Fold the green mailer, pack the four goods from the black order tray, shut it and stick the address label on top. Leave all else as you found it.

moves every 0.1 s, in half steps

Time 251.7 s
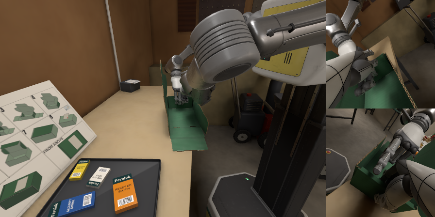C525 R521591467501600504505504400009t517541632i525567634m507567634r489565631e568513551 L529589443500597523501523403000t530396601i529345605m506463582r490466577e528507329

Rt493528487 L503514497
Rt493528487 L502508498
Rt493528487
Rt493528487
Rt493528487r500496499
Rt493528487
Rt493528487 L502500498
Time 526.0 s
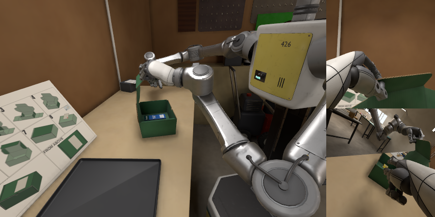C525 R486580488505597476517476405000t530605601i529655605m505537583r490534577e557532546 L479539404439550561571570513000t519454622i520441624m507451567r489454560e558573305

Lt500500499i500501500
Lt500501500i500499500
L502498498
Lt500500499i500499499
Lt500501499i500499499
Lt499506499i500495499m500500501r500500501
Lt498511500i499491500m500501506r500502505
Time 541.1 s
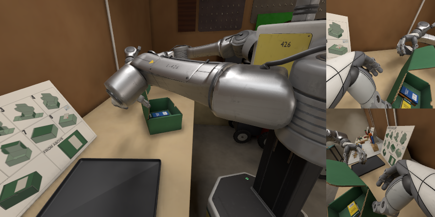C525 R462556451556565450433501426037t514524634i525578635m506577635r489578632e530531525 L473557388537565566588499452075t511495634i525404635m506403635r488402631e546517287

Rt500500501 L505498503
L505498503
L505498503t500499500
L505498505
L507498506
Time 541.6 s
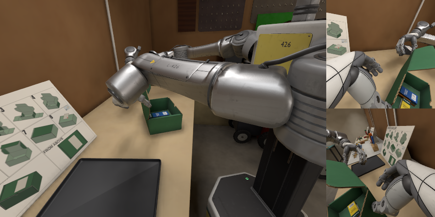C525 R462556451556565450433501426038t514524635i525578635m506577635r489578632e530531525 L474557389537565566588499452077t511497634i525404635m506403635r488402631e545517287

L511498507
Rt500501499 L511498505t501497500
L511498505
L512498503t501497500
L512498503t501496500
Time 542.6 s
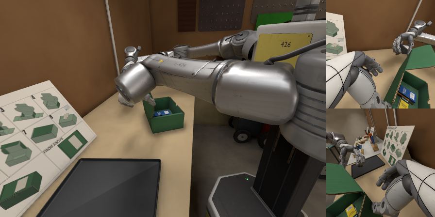C525 R462556451556565450433501426039t514523634i525578635m506577635r489578632e530530525 L478557392537565566588499452076t511496633i525404635m506403635r488402631e546515286

Rt500503500 L511500507
L511500507t501496501
L511500507
L511498507
L509498506
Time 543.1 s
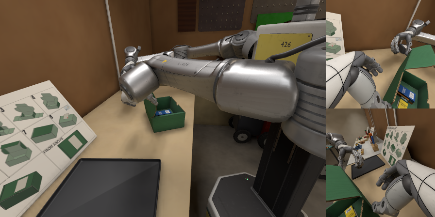C525 R462556451556565450433501426038t514523634i525578635m506577635r489578632e530531525 L480557393537565566588499452076t511496634i525404635m506403635r488402631e546515286

L509500506
L507500506t501495500e495496505
hold
L503498503t501494500
Rt500501500
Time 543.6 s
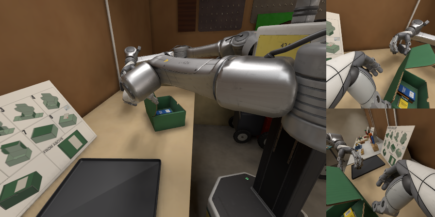C525 R462556451556565450433501426036t514525634i525578635m506577635r489578632e530531525 L481557395537565566588499452072t512492634i525404635m506403635r488402631e546513286

Rt500499500
Lt500499500
Lt500500501
R502496498 Lt500501500
R502492500 Lt500501500
R502486502 Lt500501500
R502478502 Lt500502500
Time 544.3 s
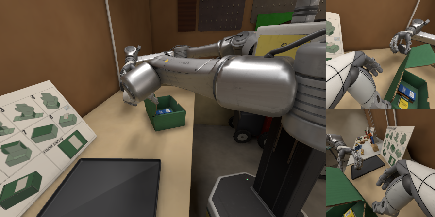C525 R462555452556565450432501426037t514524634i525578635m506577635r489578632e530530525 L481557395537565566588499452073t511493634i525404635m506403635r488402631e546513286

R502474502
R503472505
R505472507
R506472508
R510472508
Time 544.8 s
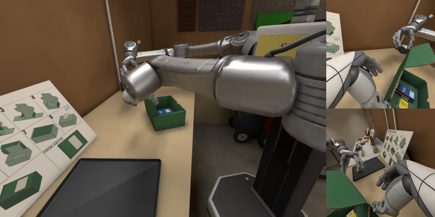C525 R462548454556566450432501426037t514524634i525578635m506577635r489579632e530527526 L481557395537565566588499452074t511494634i525404635m506403635r488402631e546513286

R513472507
R515474505t500499500
R520480502
R522490501
R520496500
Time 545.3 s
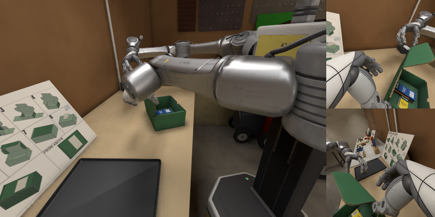C525 R466543455556566450432501426038t514524634i525578635m506577635r489579632e533524530 L481557395537565566588499452074t511494634i525404635m506403635r488402631e546513286

R515496499
hold
hold
hold
R500494498 L500498498
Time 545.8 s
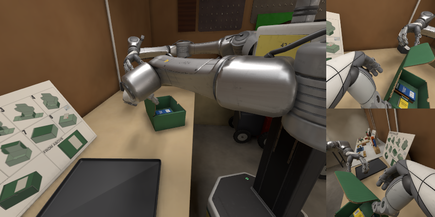C525 R468543455556565450432501426038t514523634i525578635m506577635r489579632e534524531 L481557395537565566588499452074t511494634i525404635m506403635r488402631e546513286

R498492500 L497498497
R497492497 L495498497
R497494495 L497496497
L498496500
R505496497 L502498502
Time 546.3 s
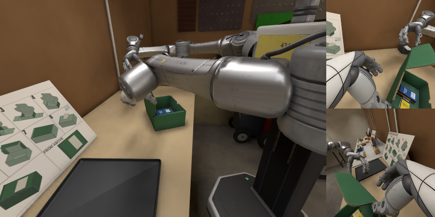C525 R466541455556565450433501426038t514523634i525578635m506577635r489579632e533524530 L479557395537565566588499452075t511494634i525404635m506403635r488402631e546514287

R505496497 L503498503
R503498495 L503498503
R503498495 L503498505
R503498495
hold
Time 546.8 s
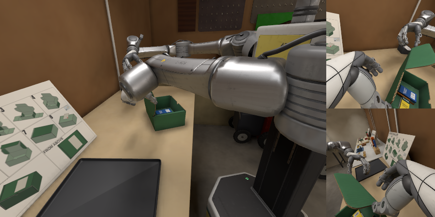C525 R467541454556565450433501426038t514523634i525578635m506577635r489579632e533524530 L479557396537565566588499452076t511496634i525404635m506403635r488402631e545514288

L504498501
Rt500501500
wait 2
L504500501t500498500
L503500503
L505498505t501497500
L505498505
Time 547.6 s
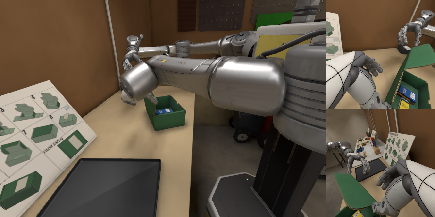C525 R467541454556565450433501426038t514523634i525578635m506577635r489579632e533524529 L479557396537565566588499452077t511497634i525404635m506403635r488402631e545514288

Rt500502500 L507498506t501496500
L509498506t501495500
L509498506
L509498506t501494500
Rt501504500 L511498507t501494501
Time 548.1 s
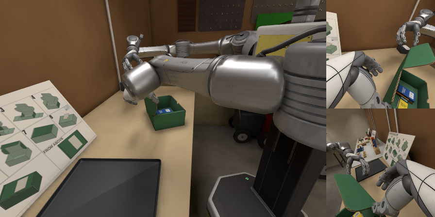C525 R467541454556565450433501426039t514522634i525578635m506577635r489579632e533523529 L481557398537565566588499452077t511497633i525404635m506403635r488402631e545513288

L508498508t501494501
L506498508t501493501
Rt501505499 L507498506
Lt501490501
Rt501506499
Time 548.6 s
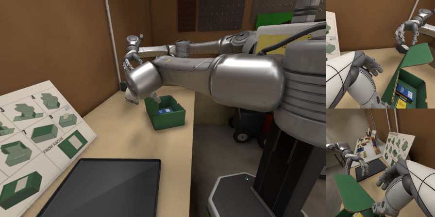C525 R467541454557565450433501426039t514522634i525578635m506577635r489579632e533523529 L482557399537565566588499452078t511498634i525404635m506403635r488402631e545512288

L503498503t502489501
Rt501506499
Rt501507499 Lt502488500
hold
L503498503
L507498506t502488501
Rt501507499 L510498508
L514498511t502488501
